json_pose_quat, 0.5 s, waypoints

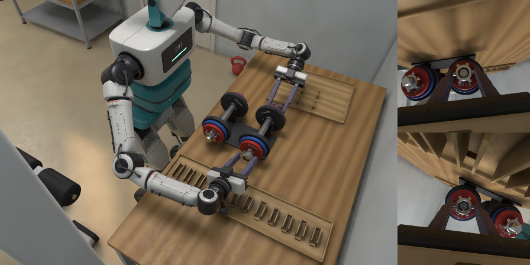R 538 -175 85, 6 97 -25, -96 -1 -27, 55. L 535 126 88, 1 -85 -53, 100 1 0, 55. Base. Camera 737 -811 988, -35 55 -76, 86 52 -1
{"right": {"position": [0.538, -0.175, 0.085], "rotation": [0.500, -0.616, 0.495, 0.353], "gripper": 0.055}, "left": {"position": [0.535, 0.126, 0.088], "rotation": [0.343, 0.617, 0.621, -0.340], "gripper": 0.055}, "base": [0.000, 0.000, 0.000]}

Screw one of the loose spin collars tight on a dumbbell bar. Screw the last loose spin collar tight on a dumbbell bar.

{"right": {"position": [0.539, -0.174, 0.086], "rotation": [0.408, -0.547, 0.573, 0.454], "gripper": 0.045}, "left": {"position": [0.535, 0.126, 0.087], "rotation": [0.443, 0.668, 0.550, -0.233], "gripper": 0.046}}
